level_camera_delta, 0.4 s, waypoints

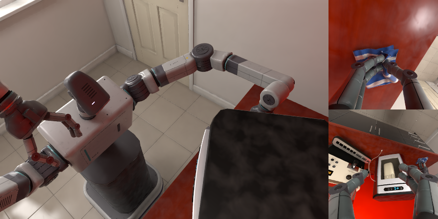R -300 506 300, 47 87 -18, 36 0 93, 69, tips 0 -44 146, 12 43 146, -12 43 147. L 313 913 592, -11 99 6, -90 -13 41, 0, tips 0 7 146, 12 -5 147, -12 -6 148. Camera 1868, -7 78 62, 100 9 0

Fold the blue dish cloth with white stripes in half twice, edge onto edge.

R500499500500500500501t500500500i500500500m500500500 L502510500505514513500t500471483i500522488m500523488
